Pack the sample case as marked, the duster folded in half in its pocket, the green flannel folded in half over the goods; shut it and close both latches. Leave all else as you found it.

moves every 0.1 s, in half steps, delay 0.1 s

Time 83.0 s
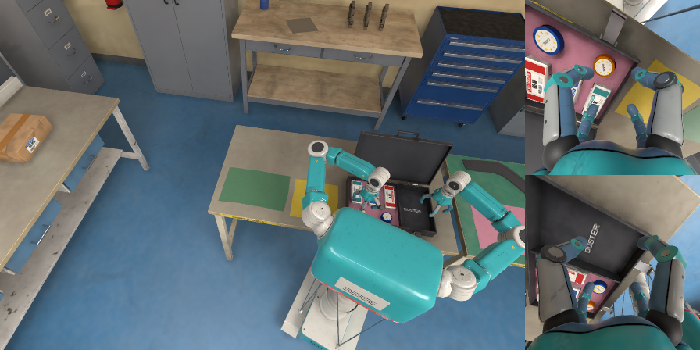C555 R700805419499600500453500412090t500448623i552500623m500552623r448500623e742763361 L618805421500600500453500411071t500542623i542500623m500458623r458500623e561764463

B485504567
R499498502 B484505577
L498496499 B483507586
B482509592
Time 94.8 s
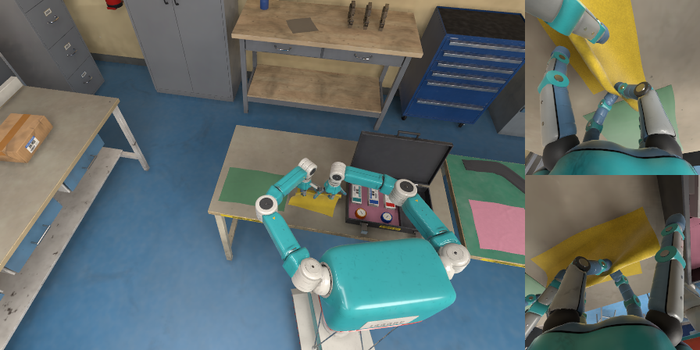C555 R587826445500600500512500401000t500490620i585500617m500501618r424500622e654773416 L552826451500600500512500401000t500513623i575500622m500502618r425500622e504773397

hold
hold
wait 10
R499478497500502500500 L500478500
R501456496500504500500 L500456500500502500500
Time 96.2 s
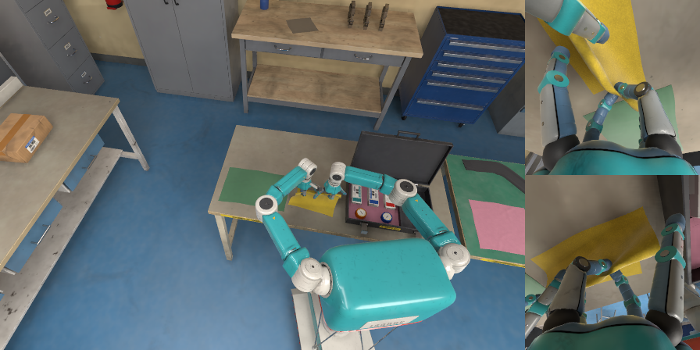C555 R587825445500600500512500401000t500490620i585500617m500501618r424500622e654772416 L552826451500600500512500401000t500513623i575500622m500502618r425500622e504773397

R502434494500504500500e502460501 L501434498500504500500
R505424493500506500500 L506424499500506500500
R514426490500510500500 L514426500500510500500
R523436484500512500500 L524436500500514500500
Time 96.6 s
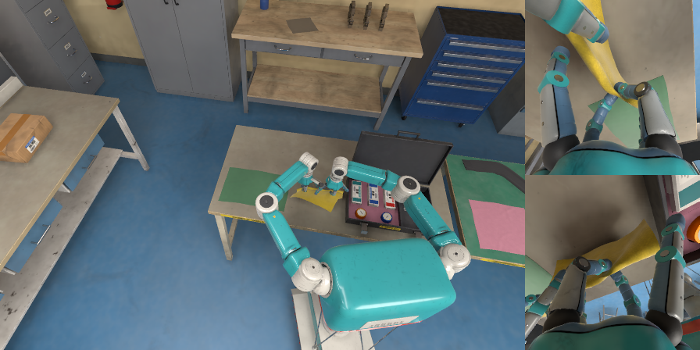C555 R587811444500600500507500400000t500490620i585500617m500501618r424500622e655764417 L553812452500600500508500400000t500513623i575500622m500502618r425500622e506765397

R525446478500520500500 L532448503500522500500
R522456471500530500500 L535458505500528500500
R523466467500532500500 L540464506500532500500
R528470466500532500500 L544468503502532501500
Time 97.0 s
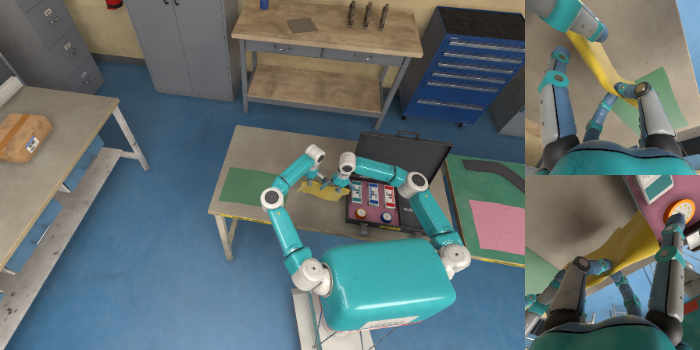C555 R593801439500600500490500401000t500489620i585500617m500501618r424500622e662759418 L560802453501600500490500400000t500513623i575500622m500502618r425500622e513760400

R529472469500532500500 L546474500502532501500
R526476472498528499500 L544476496500530500500
R520482478498522499500 L536480498500522500500
R513486485500516500500e517488500 L524486500500514500500
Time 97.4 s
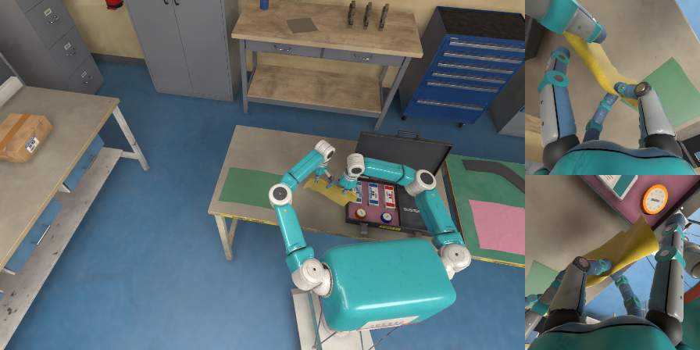C555 R598796433500600500468500405000t500489620i585500617m500501618r424500622e669757419 L569796453500600500468500405000t500513623i575500622m500502618r425500622e521757402

R507490493m500473474 L512492501500508500500
hold
hold
R499498497
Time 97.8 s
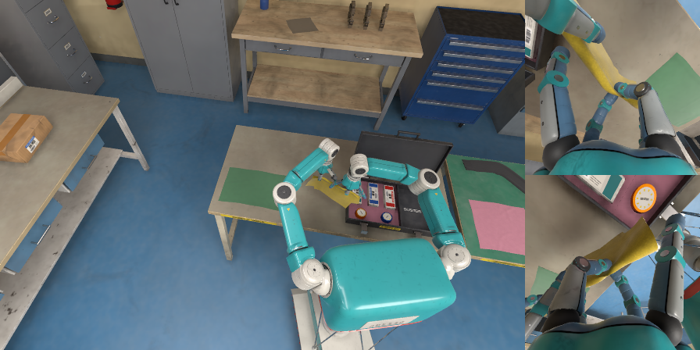C555 R600795432500600500463500407000t500489620i585500617m500501618r424500622e670756419 L572795454500600500463500407000t500513623i575500622m500502618r425500622e522757403

hold
hold
Li496500501r504500502
Li494500501r509500503
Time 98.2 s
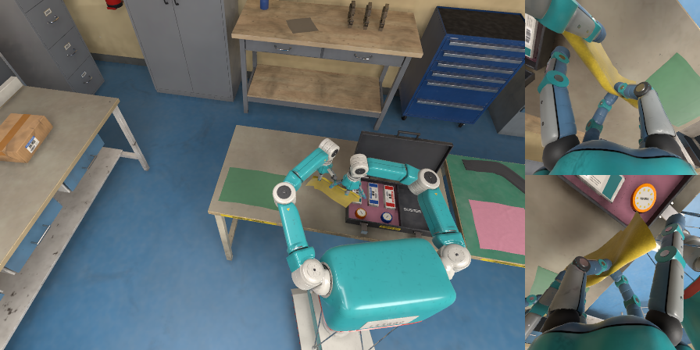C555 R600795431500600500463500407000t500489620i585500617m500501618r424500622e670756419 L572795454500600500463500407000t500513623i575500622m500502618r425500622e522757402

Li482500505r518500505
Li482500505r518500505
Li482500504r518500503
Li482500502r518500502
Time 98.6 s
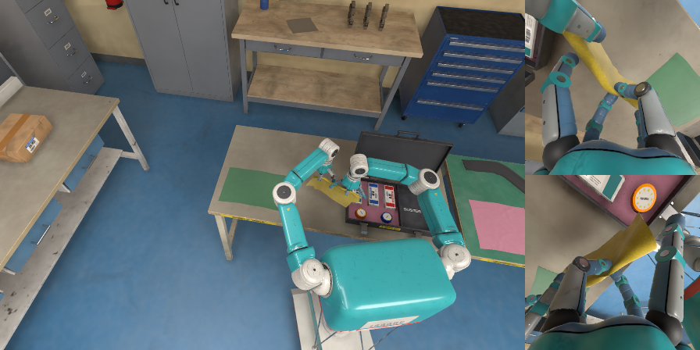C555 R600795431500600500463500407000t500489620i585500617m500501618r424500622e670756419 L572795454500600500463500407000t500513623i559500627m500502618r441500627e522757403

Li482500501r518500501
Li482500500r518500500
Li482500499r518500498
Li483500497r518500497
